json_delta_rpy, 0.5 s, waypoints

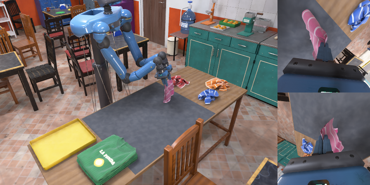R 588 -116 1028, 35 1 -94, -94 0 -35, 6. L 587 5 1023, 34 -2 -94, 94 0 34, 2. Base. Camera 971 -1606 1981, -33 76 -56, 93 37 -3

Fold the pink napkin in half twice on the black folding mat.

{"right": {"position": {"x": 0.0, "y": 0.0, "z": 0.1}, "grip": 0.00}, "left": {"position": {"x": -0.2, "y": 0.1, "z": -0.2}, "grip": 0.01}}
